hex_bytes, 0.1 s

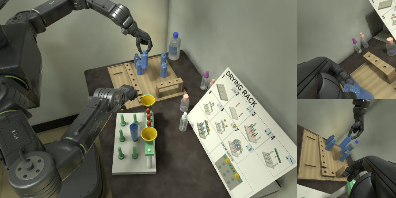R -89 689 603, 13 97 19, 35 -22 91, 46, tips 12 10 105, 20 69 106, 5 68 105, -8 34 55, -18 33 50. L -28 673 899, 2 98 -19, -98 -2 -21, 12, tips 12 -27 105, 20 -51 105, 6 -53 105, -8 -35 50, -18 -34 45. Base. Camera 875, -1 75 67, 100 1 0

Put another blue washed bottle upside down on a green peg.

83B85C7F87DA87989D6D58008008008008008008008008008008008008008008007FA8137F87E68D77ECFFF800800800800800800800800800800800800800800800800800800
